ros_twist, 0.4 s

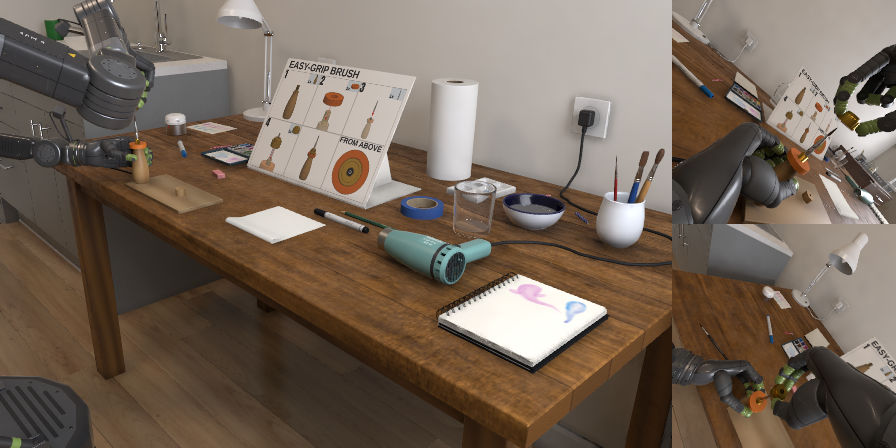R 464 -50 194, 0 0 -100, 87 50 0, 17, tips 15 31 124, 24 63 125, 6 63 125, -10 43 56, -22 42 51. L 470 -50 74, 17 -98 -9, -98 -17 -5, 21, tips 15 -25 125, 21 -60 126, 4 -62 125, -12 -65 121, -28 -61 109. Base. Camera -193 -1395 476, 64 67 -37, 72 -69 0

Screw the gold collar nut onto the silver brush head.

right_twist: {linear: {x: 0.009, y: -0.003, z: -0.034}, angular: {x: 0.00, y: 0.00, z: 0.00}}
right_gripper: {position: 0.003}
right_thumb: {thumb_x: 0.000, thumb_y: 0.000, thumb_z: 0.000}
right_index: {index_x: 0.000, index_y: 0.000, index_z: 0.000}
right_middle: {middle_x: 0.000, middle_y: 0.000, middle_z: 0.000}
right_ring: {ring_x: 0.000, ring_y: 0.000, ring_z: 0.000}
right_little: {little_x: 0.000, little_y: 0.000, little_z: 0.000}
left_twist: {linear: {x: 0.000, y: 0.000, z: 0.000}, angular: {x: 0.00, y: 0.00, z: 0.00}}
left_gripper: {position: 0.006}
left_thumb: {thumb_x: 0.000, thumb_y: 0.000, thumb_z: 0.000}
left_index: {index_x: 0.000, index_y: 0.000, index_z: 0.000}
left_middle: {middle_x: 0.000, middle_y: 0.000, middle_z: 0.000}
left_ring: {ring_x: 0.000, ring_y: 0.000, ring_z: 0.000}
left_little: {little_x: 0.000, little_y: 0.000, little_z: 0.000}
cmd_vel: {linear: {x: 0.000, y: 0.000}, angular: {z: 0.000}}
